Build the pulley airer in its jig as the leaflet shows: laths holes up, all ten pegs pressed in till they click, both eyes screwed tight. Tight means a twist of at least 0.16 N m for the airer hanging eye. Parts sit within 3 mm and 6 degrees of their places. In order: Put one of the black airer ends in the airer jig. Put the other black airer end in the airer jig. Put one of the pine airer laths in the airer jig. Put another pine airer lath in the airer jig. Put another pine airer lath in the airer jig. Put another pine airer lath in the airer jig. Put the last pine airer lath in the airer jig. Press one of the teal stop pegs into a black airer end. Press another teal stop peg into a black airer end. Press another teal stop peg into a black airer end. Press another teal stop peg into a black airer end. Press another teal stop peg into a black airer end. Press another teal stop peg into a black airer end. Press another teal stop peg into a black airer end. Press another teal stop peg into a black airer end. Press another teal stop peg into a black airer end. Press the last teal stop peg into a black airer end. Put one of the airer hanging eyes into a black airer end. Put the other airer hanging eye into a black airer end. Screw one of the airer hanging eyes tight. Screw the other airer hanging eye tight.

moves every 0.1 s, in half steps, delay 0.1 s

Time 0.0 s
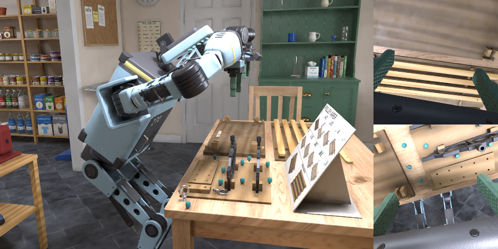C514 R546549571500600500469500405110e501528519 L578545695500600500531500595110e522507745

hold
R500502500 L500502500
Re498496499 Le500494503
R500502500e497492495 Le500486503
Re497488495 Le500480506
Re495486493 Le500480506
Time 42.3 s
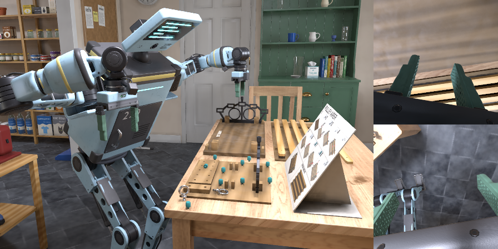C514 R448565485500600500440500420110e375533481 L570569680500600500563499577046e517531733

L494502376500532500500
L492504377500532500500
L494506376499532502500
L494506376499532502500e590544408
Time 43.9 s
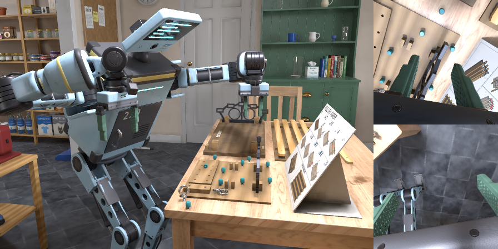C514 R449565485500600500440500420110e375533481 L564572570500600501600500494046e560534645

L495510377499520502500
L495508380498520499500
L495516395498516499500
L495522417497510500500
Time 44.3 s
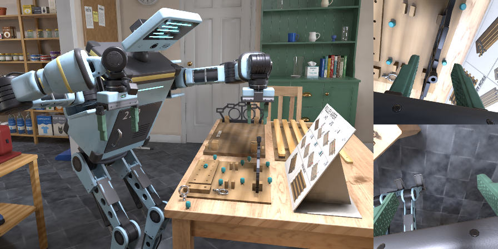C514 R448565485500600500440500420110e375533481 L563574545500600501598500480046e551533619

L499530449497506500500
L501532477
L504522495
hold
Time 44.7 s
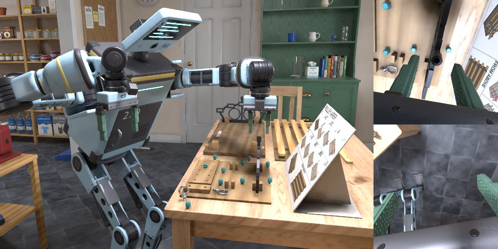C514 R449565485500600500440500420110e375533481 L562580538500600500597500477046e547536612

L500502500
hold
hold
hold
L502524501
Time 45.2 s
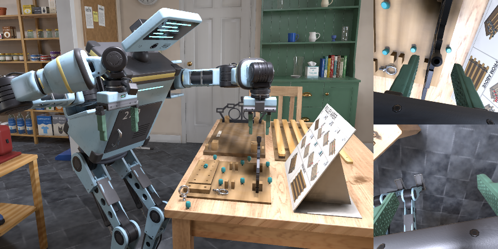C514 R448565485500600500440500420110e375533481 L562580537500600500597500477046e547536613

L503548503
L503556503
L502550501e504520501
L500530500
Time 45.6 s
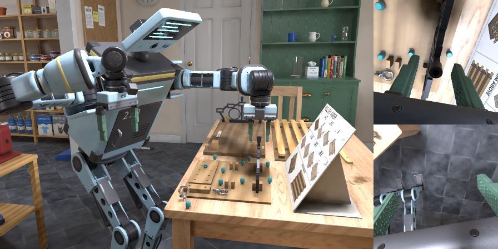C514 R449565485500600500440500420110e375534481 L563590538500600500597500477046e548541614

hold
hold
L500500500500500500460
L500500500500500500460
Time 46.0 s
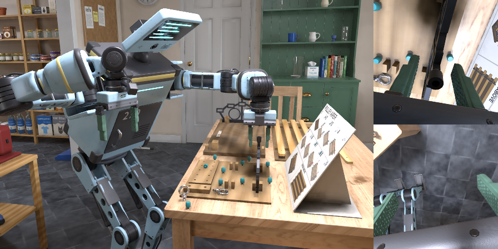C514 R448565485500600500440500420110e375534481 L563592538500600500597500477046e548542614

L500500500500500500460
L500500500500500500472
hold
hold
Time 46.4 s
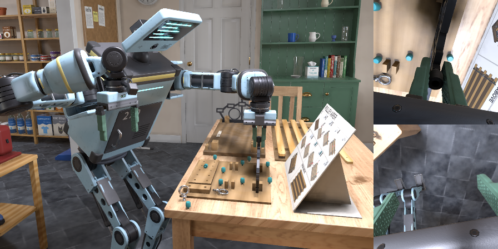C514 R448565485500600500440500420110e375534481 L563592538500600500597500477017e548542614

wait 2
L500482500
L500460500
L500444503500502500500
L498440511500506500500
L496448536500518500500
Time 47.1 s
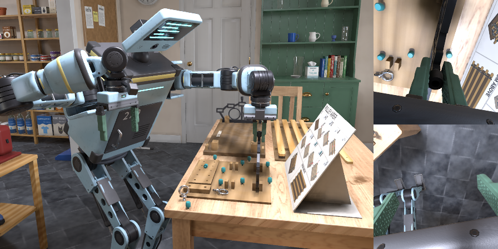C514 R449565485500600500440500420110e375534481 L563586538500600500597500477017e548539613

L492460564500530500500
L490472594500544500500e547490599
L485476612500560500500e547494614
L483478620502572501500e537496616
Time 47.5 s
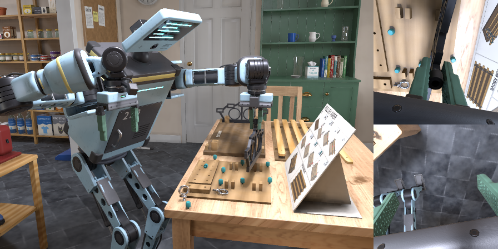C514 R449565485500600500440500420110e375534481 L561577554501600499587499450017e558535634

L480482621502576501500e527500616
L483478618499578502500
L483484620502580501500
L486480617502578501500
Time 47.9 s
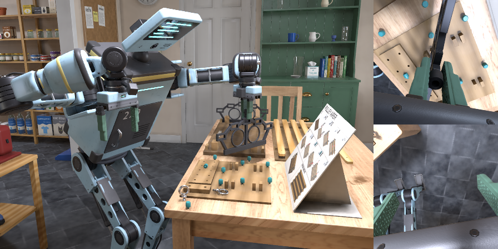C514 R449565485500600500440500420110e375534481 L557573581500600499545499411017e562536659

L486484617502574501500
L486486617500566500500
L487488607500556500500e478500602
L489500586502540501500e476500585
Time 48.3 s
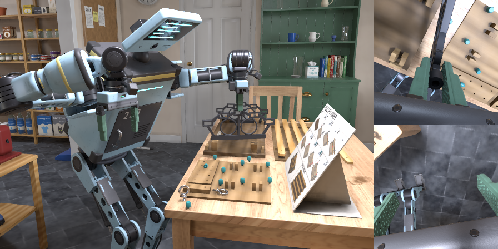C514 R449565485500600500440500420110e375534481 L554570606500600499493499400017e559537683

L493514560502524501500
L495526530
L499528510500502500500
L499518502
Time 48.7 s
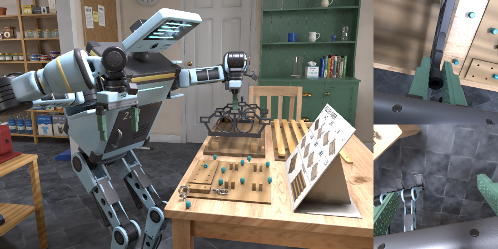C514 R449565485500600500440500420110e375533481 L553573617500600500478500403017e556539691

hold
hold
hold
L503506497500502500500
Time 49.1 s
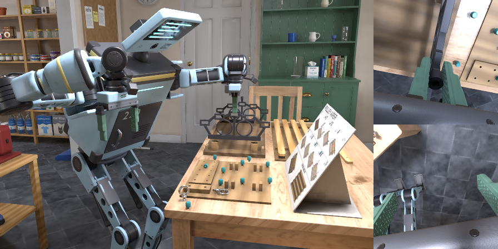C514 R449565485500600500440500420110e375533481 L553576617500600500478500403017e556540692

L504514495500504500500
L503520497
L500522500
L499526502
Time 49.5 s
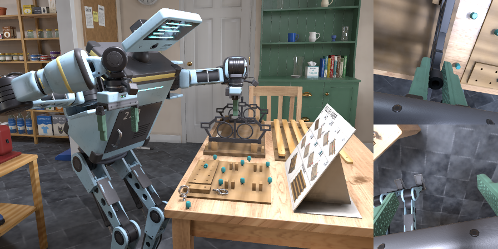C514 R449565485500600500440500420110e375533481 L553581617500600500476500403017e556541692

L500530500
L500532500
L500530500
L500514500
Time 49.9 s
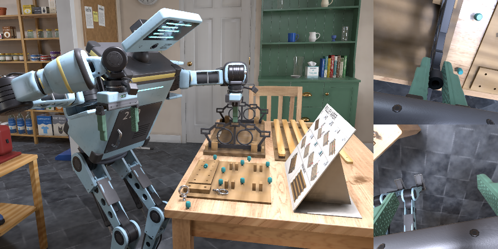C514 R449565485500600500440500420110e375533481 L554588617500600500476500403017e555544693

L500502500
hold
hold
L500502500500500500529
L500500500
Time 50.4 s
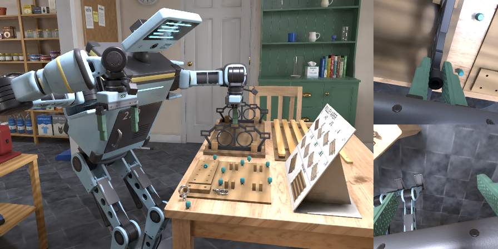C514 R448565485500600500440500420110e375533481 L553589617500600500476500403018e555544693

hold
hold
hold
hold
L500492500
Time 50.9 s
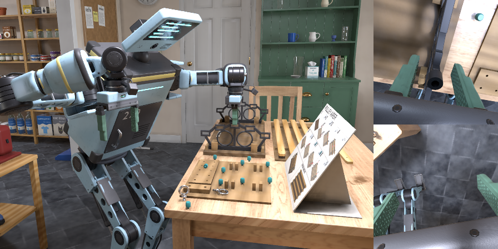C514 R448565485500600500440500420110e375533481 L553589617500600500476500403046e555545693

L500476500
L500458500
L500448500e502476494
L501448498
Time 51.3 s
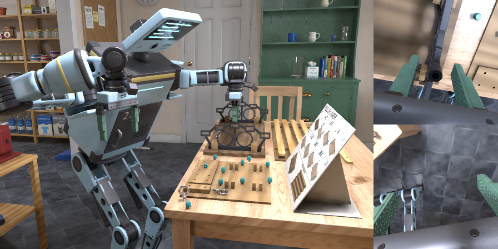C514 R448565485500600500440500420110e375533481 L553582617500600500476500403046e556541692

L500454500
L500470500
L500486500
hold
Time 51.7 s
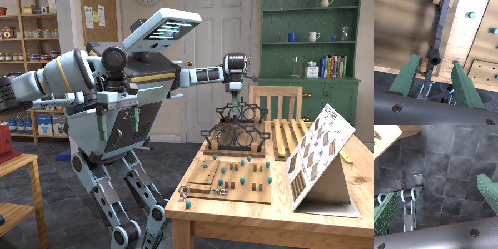C514 R448565485500600500440500420110e375533481 L554574617500600500476500403046e556539691

hold
hold
B500502499
B500506497
B501511496
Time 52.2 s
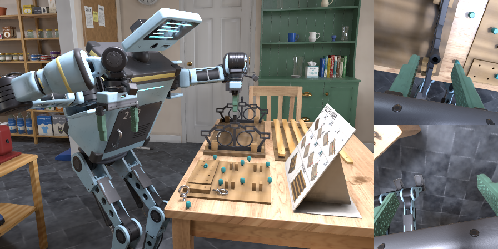C514 R448565485500600500439500421110e375533482 L554574617500600500475500403046e557539691

B501515494
B501519492
B501523490
B501526489
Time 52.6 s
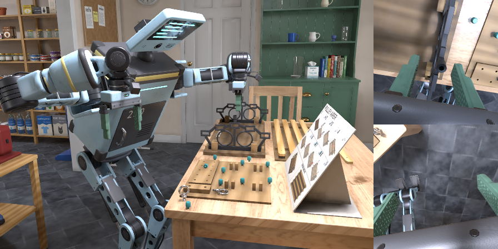C514 R451565491500600500437500422110e377533490 L559574620500600500473500404046e564539694

B501529488
B502531487
B502533486
B502535485
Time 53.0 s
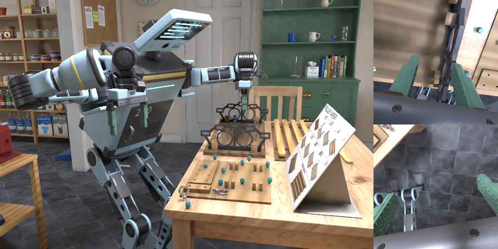C514 R454565501500600500434500425110e381533502 L568574625500600500469500405046e576539699

B502536484
B502537484
B502537484
B502537484
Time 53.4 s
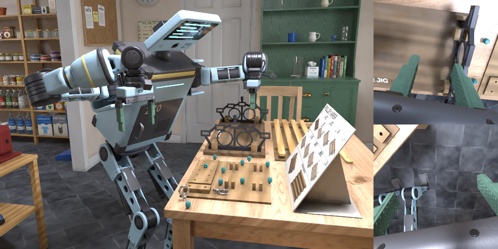C514 R459565512500600500431500428110e386533517 L579574631500600500465500406046e590539704

B502536485
B502535486
B502534486
B502531486
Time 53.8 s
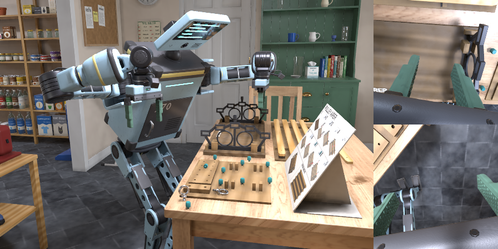C514 R464565522500600500428500431110e391533531 L589574636500600500460500408046e604539708

B501528488
B501524490
B501521491
B501518492
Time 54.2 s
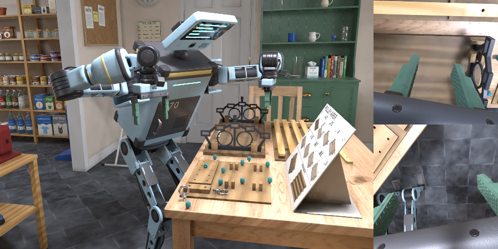C514 R468565530500600500425500434110e396533540 L597574639500600500457500410046e614539711

B501514494
B500510496
B500506497
hold
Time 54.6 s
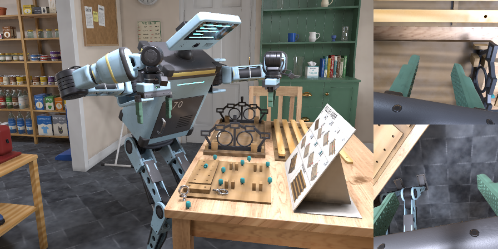C514 R470565533500600500424500435110e397533545 L600574640500600500456500410046e618539712

hold
L500488500500500500495
L506482502500498500500
L523496507500492500500
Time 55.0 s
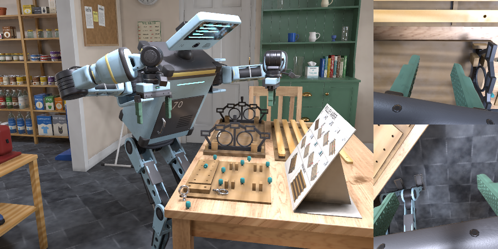C514 R470565532500600500424500435110e397533544 L601572640500600500456500410041e618538712

L545516512500482500500
L572534520500468500500
L591544526500456500500
L600548528500444500500
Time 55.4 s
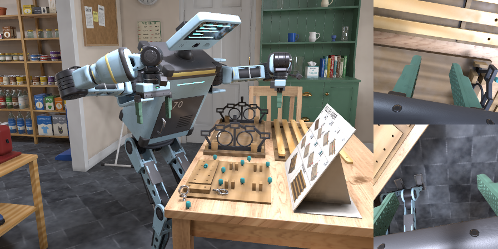C514 R470565533500600500424500435110e397533545 L615578644500600500478500402041e617541719

L604550529500432500500
L604550529500426500500
L606550528500422497500e496508510
L607550529500420497500e500504500
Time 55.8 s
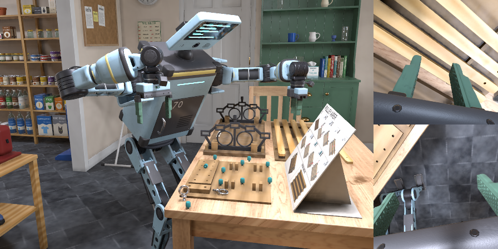C514 R470565533500600500424500435110e397533545 L635588649499600500525500403041e616544723

L609552530500420500500
L606552528500422500500
L604550526500424497500
L606550528500428497500
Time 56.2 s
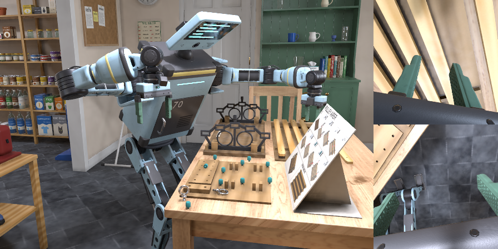C514 R470565533500600500424500435110e397533545 L661600657499600500580501439041e617547719

L604552526500436497500
L592550522501450498500
L579548518500462500500
L555546513498474499500
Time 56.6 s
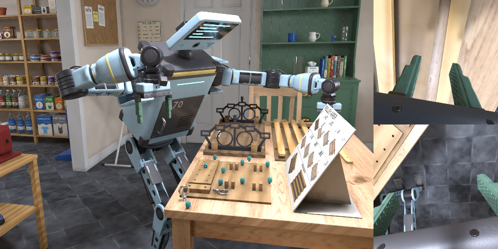C514 R470565533500600500424500435110e397533545 L682611662499600500597501475041e619551705

L529544506500488497500
L513530500
hold
hold
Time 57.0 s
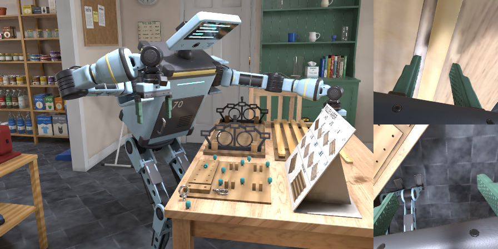C514 R470565533500600500424500435110e397533545 L686618663500600500598500481041e619554700

hold
L500500500
hold
L500504500
L499518502
L497530500
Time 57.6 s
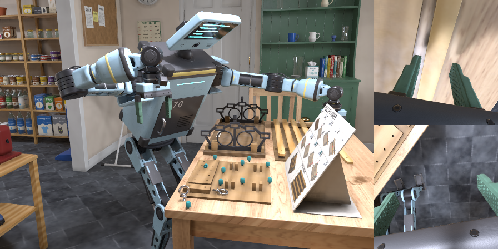C514 R470565533500600500424500435110e397533545 L686619663500600500598500481041e619555700

L497534500
L497530500e501506496
L500516500
L500504500
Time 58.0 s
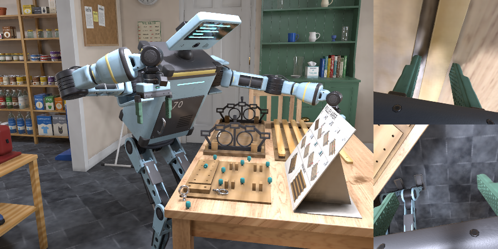C514 R470565533500600500424500435110e397533545 L685625664500600500598500481041e618556699

hold
L500500500500500500460
hold
hold
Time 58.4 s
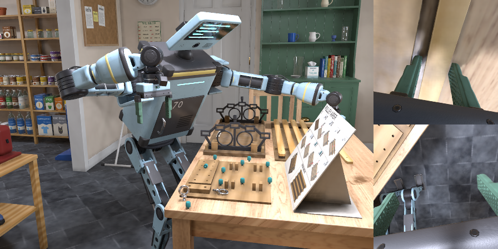C514 R470565533500600500424500435110e397533545 L685625663500600500598500481030e618556699

L500500500
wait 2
L500484500
L500466500
L499448502
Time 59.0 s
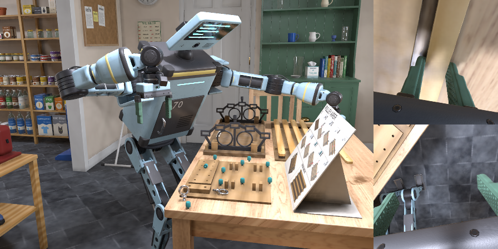C514 R470565533500600500424500435110e397533545 L685623663500600500598500480029e619555700

L499440502
L500448500
L500462500
L500482500
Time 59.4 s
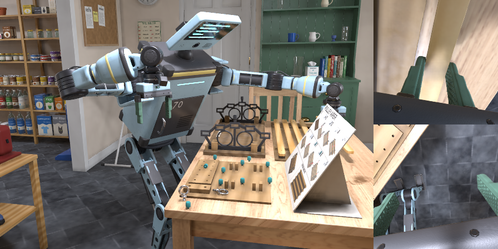C514 R470565533500600500424500435110e397533545 L685612664500600500598500480029e619551703

hold
hold
L500498500 B499501500
B495503500
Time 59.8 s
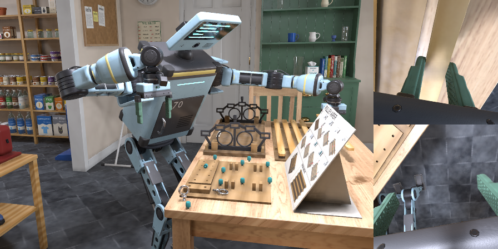C514 R470565533500600500424500435110e397533545 L685610664500600500598500481029e619550703

B486507500
B475511500
B465516500
B457520500
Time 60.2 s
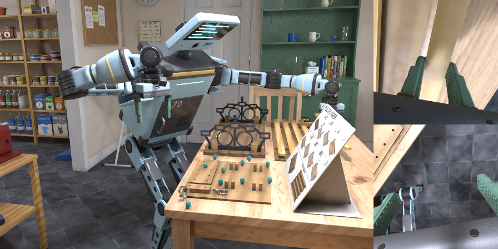C514 R468565540500600500424500435110e395533555 L683610671500600500598500481029e616550713

B451523500
B446526500
B443527500
B441528500
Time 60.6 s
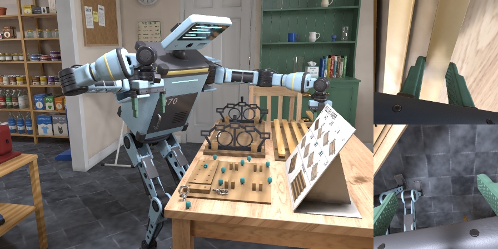C514 R461565564500600500424500435110e388533580 L677610696500600500598500481029e609550738

B442528500
B445526500
B449524500
B455521500
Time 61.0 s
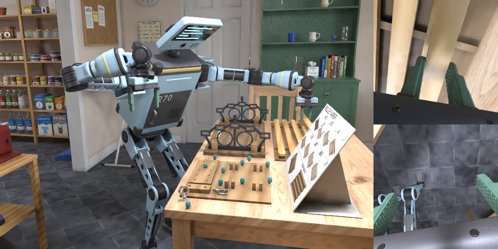C514 R455565589500600500424500435110e382533601 L670610720500600500598500481029e604550759

L500500497 B463517500
B471513500
B481509500
B491505500
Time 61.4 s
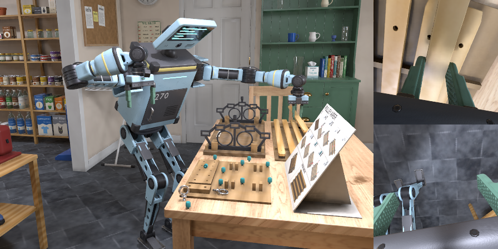C514 R449565608500600500424500435110e376533621 L664610739500600499598500481029e598550779

hold
hold
hold
hold
